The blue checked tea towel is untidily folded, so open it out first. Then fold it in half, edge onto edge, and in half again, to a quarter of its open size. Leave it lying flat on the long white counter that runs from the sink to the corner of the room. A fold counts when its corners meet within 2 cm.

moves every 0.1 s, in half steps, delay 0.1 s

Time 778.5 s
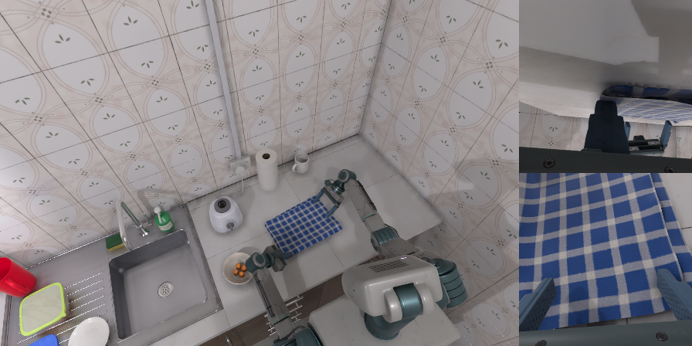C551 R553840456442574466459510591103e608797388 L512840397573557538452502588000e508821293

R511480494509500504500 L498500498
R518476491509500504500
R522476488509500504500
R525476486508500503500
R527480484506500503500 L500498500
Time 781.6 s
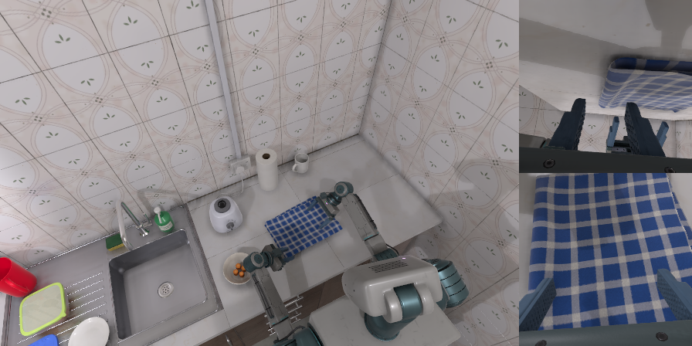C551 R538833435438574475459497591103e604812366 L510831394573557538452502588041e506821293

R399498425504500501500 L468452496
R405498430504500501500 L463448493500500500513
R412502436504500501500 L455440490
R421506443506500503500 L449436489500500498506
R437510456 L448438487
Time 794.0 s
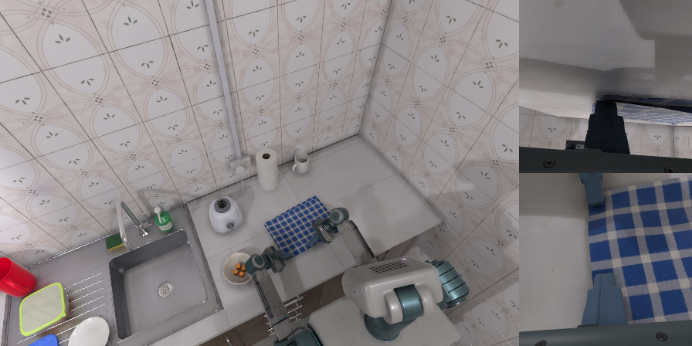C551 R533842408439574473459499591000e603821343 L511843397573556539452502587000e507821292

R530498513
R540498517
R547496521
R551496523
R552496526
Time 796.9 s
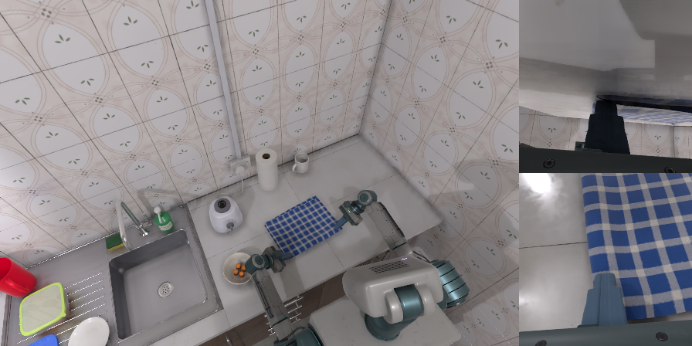C551 R567837427438574473459499591000e635811360 L511843397573556539451502587000e507821292

hold
R498498498
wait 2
R506488511500500500516 L498494498
R511480528500500500540 L498486498498500500514
R518472548502500500540 L496468497500500500507
R518472560500500500540 L494452497500500500523
R511478565500500500540 L487438492
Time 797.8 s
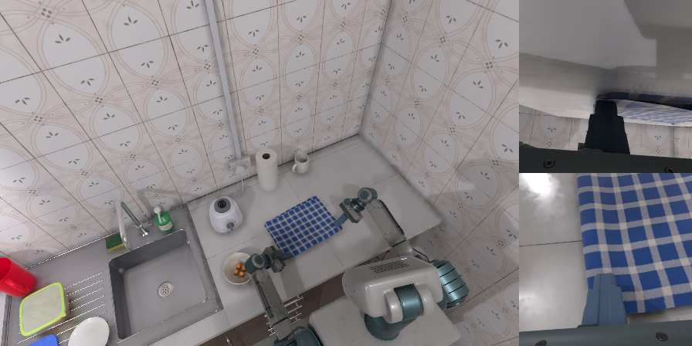C551 R569835432438574474459499591003e635809365 L511840397573556539451502587000e507821293

R505484566500500500540 L480430488500502500540
R497490564502500500540 L466424486500502500536
R491494563502500500538 L456420486500500500540
R487494561 L444416482500500500540
R484494558500500498507 L440412481500500500535
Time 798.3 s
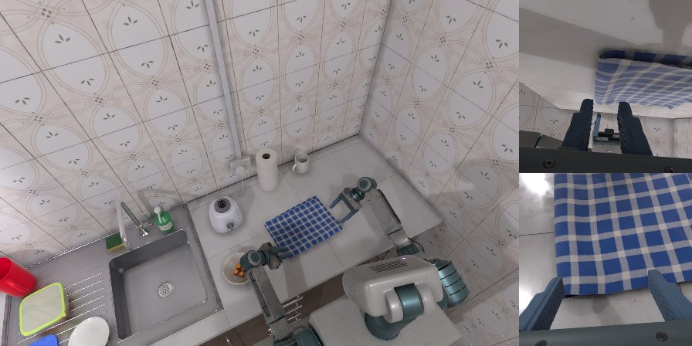C551 R569833446438574473459498591093e629804376 L504825395573557539451502587055e500821294

R483494548 L443420480
R486496536 L451434481
R490498521 L466456486
hold
hold
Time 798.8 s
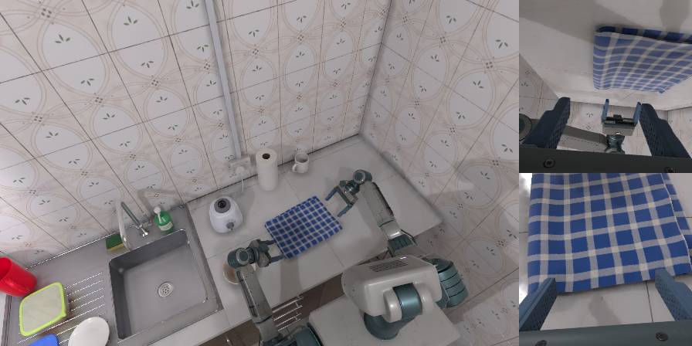C551 R566833453439574473459499591100e623801382 L496814392573557539452502588071e489820294

R500496500
hold
hold
hold
hold
L498498498
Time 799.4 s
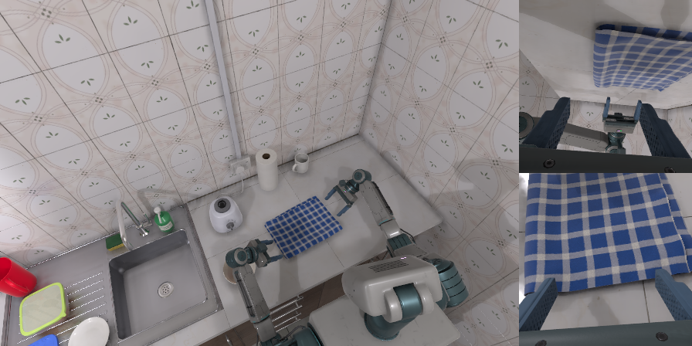C551 R566833454439574473459499591100e623801382 L495814392573557539452502588071e488820294

hold
L496498497
hold
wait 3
R510486492 L497492491500500500505
R519472487 L494486487500500500507
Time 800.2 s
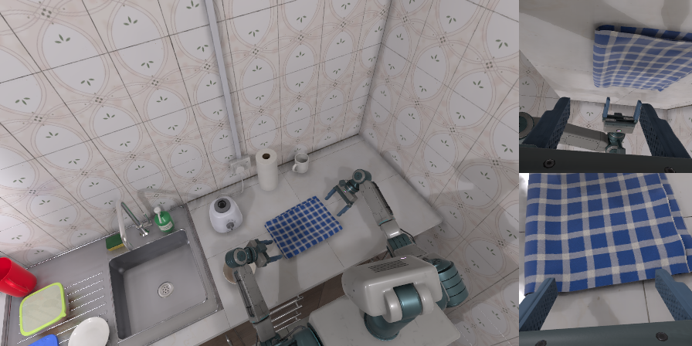C551 R566833454439574473459499591100e623801382 L495814392573557539452502588071e488820294

R534452480 L487476479
R547438474 L484468473500500500512
R556430469 L481464468
R562426468 L482464466500500500505
R563424466 L482464466
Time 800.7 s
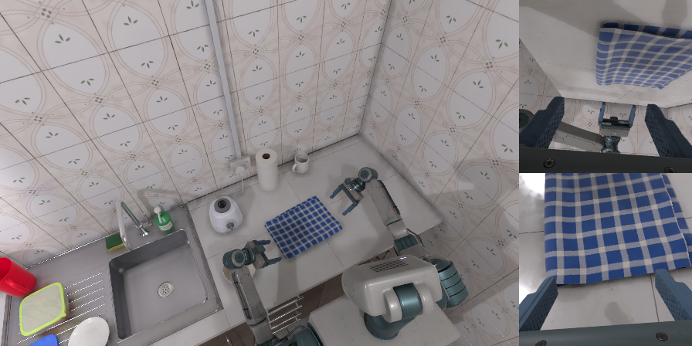C551 R575822449439575474459498591100e634800380 L492808387573557539452502588088e483820292

R563424464 L482462466500500498505
R563422464 L482462466
R563422464 L482464466502500498505
R564422469 L482464466
R562426470 L481466468
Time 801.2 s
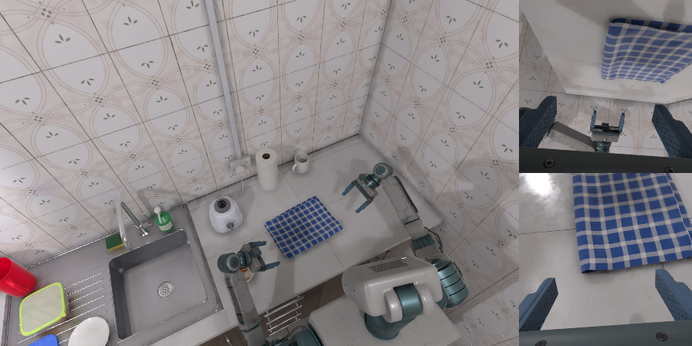C551 R587809444439575474459498591100e651794378 L489802382573556539452502587098e475819287

R555436475 L483470471500500500500
R542446481 L486474477
R525464486 L491482484
R512480492 L494490491500502500506
hold
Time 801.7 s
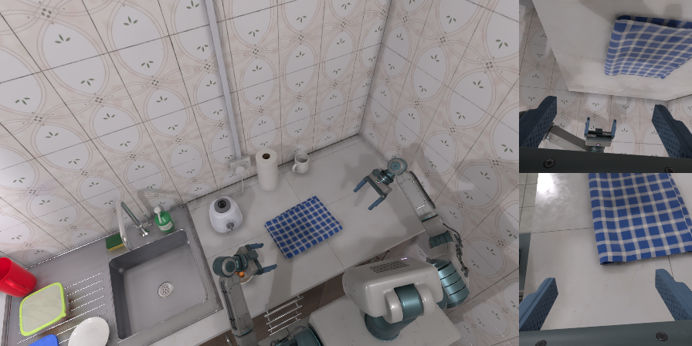C551 R596799441439575474459499591100e662787377 L487798377573556539451502587098e469818284

hold
L500498498500500500500
L500498498500500500497
hold
hold
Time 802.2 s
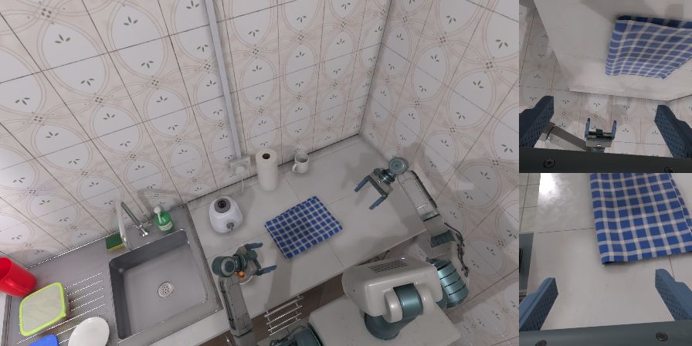C551 R596798441439574473459499591100e662787377 L487797377573557538452502588104e469818285

hold
hold
hold
hold
hold
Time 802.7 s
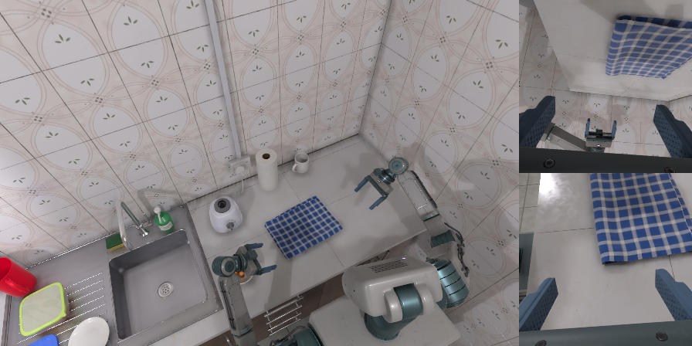C551 R596798441439574473459499591100e662787377 L487797377573557538452502588101e469818285

hold
hold
hold
hold
hold
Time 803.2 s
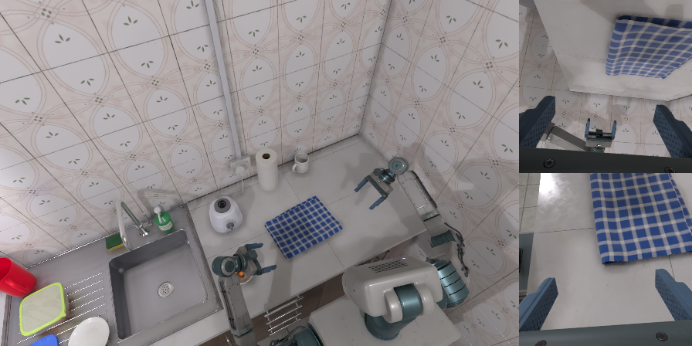C551 R596798441439574473459499591100e662787377 L487797377573557538452502588101e469818285

done
